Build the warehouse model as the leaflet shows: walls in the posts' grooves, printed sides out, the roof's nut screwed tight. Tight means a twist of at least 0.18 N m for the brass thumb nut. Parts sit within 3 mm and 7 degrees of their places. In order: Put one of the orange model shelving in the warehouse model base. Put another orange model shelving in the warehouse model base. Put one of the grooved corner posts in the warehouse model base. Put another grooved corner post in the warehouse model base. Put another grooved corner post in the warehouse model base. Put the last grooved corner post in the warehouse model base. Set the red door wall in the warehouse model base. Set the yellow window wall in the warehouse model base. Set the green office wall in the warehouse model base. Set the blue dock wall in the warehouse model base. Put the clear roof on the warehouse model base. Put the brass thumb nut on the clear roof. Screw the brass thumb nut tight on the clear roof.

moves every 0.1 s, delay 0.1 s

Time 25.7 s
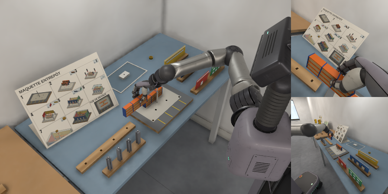C544 R495723484475593471423499564015t513526604i518554605m503554605r489553602e597680500

R548483547500499500500
R548485548500499500500
R548491549
R545507546500499500500
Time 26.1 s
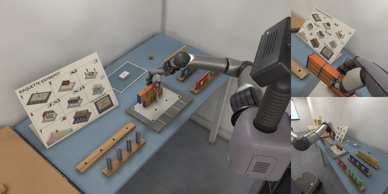C544 R510717500475592470422499563015t513526604i518554605m503554605r489553602e613696495

R539526540
R526545526
R513556514500500500500
R504558504
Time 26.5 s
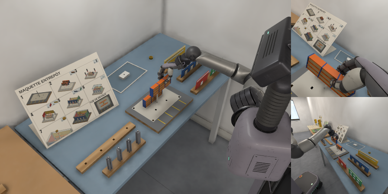C544 R524723514475592470422499562015t513526604i518554605m503554605r489553602e622704489

R500553501e504510494
R500542500e501509495
R500531499
R500518498
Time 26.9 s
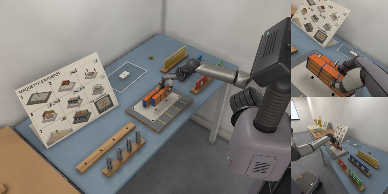C544 R525742515475592470422499562015t513526604i518554605m503554605r489553602e624707486

hold
R500502499
hold
hold
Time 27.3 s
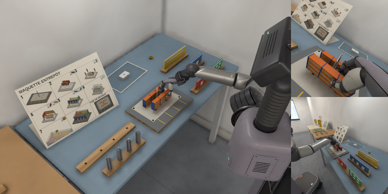C544 R525746515475592470422499562015t513526604i518554605m503554605r489553602e624708486

hold
hold
R499498499
hold
hold
R499499500
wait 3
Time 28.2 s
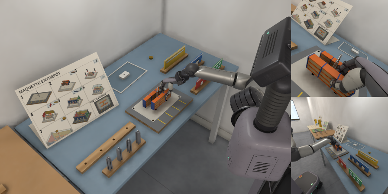C544 R525746515475592470422499562015t513526604i518554605m503554605r489553602e624708486

R500500498
R500502498502499501500
R500503498503498501500
R500503498t498516495r501496498
R500503498501499500500
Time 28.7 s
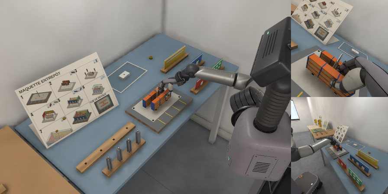C544 R525747515474592471421497562015t513526604i518554605m503554605r489553602e624708486

R500503499
R500503499t499517494m500497499r500498499
R500502499
R500503499
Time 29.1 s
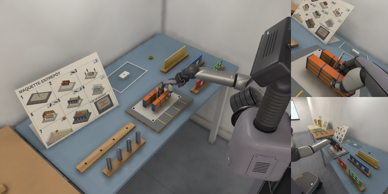C544 R525748515474592471421497561015t512526605i518553605m503553605r490553602e624708486

R500504499
R500505499
R500499499
hold
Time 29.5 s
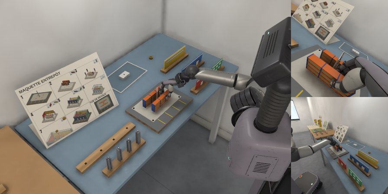C544 R525748515474592472421496561015t512526605i518553605m503554605r490553602e624708485

hold
hold
hold
hold
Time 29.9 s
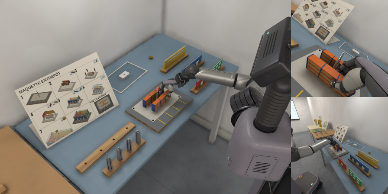C544 R525748515474592471421497561015t512526605i518553605m503554605r490553602e625708486

hold
R500498499
R499497500499501499500
R499498500497502498500
R498498500497502497500t501517494m500496499r500498499
R499500499
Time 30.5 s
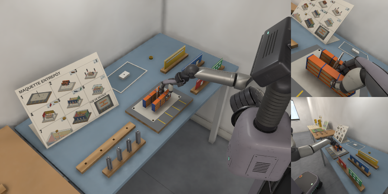C544 R525748515475592470422499562015t512526605i518553605m503554605r490553602e624708486

R499500499499500499500
hold
R500500499
R500501499
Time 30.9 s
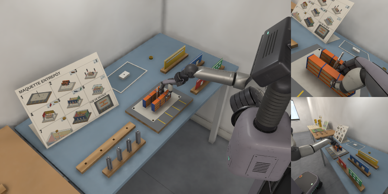C544 R524748515476592469422501562015t512526605i518553605m503554605r489553601e623707487

hold
R500502499
R500502499
R500503499
